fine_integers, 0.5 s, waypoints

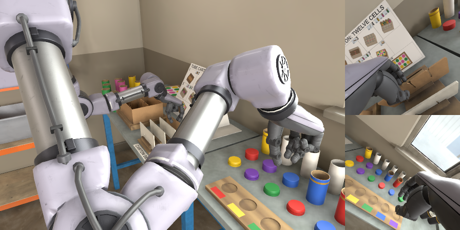R 438 -381 1074, 1 1 -100, 100 -1 1, 21, tips 15 29 124, 22 65 125, 5 65 125, -11 40 66, -27 37 60. L 532 299 868, 0 0 -100, -100 -1 0, 21, tips 15 -29 124, 22 -65 125, 5 -65 125, -11 -40 66, -27 -38 59. Base. Camera 36 -685 1374, 40 82 -40, 89 -46 -4
43786,-38079,107354,-22282,-22137,-131,2085,1469,2890,12394,2205,6489,12543,500,6461,12484,-1129,3989,6597,-2701,3748,5959,53247,29889,86832,22260,-22134,-2,2128,1458,-2891,12429,2207,-6504,12547,500,-6532,12497,-1130,-3999,6579,-2710,-3784,5898,0,0,0

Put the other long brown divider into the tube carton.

43789,-38078,107354,-22280,-22136,-133,2075,1468,2896,12395,2201,6466,12458,500,6460,12469,-1135,3988,6606,-2724,3812,5909,53235,29886,86123,22270,-22142,7,486,1461,-3758,12431,2063,-5497,12560,500,-5679,12503,-1156,-4063,6500,-2714,-3782,5906,-6,23,-1
